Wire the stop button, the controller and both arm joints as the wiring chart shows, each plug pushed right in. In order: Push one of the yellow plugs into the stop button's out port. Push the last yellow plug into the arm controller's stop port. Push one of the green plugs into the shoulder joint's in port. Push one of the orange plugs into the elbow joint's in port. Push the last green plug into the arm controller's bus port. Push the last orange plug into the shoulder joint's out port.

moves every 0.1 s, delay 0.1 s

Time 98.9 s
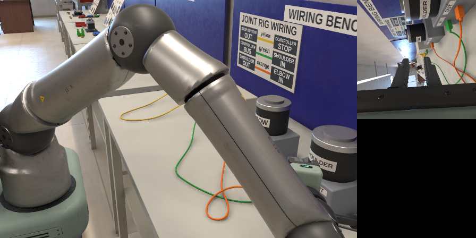C524 R551592396519513597493599488025e484527382

done
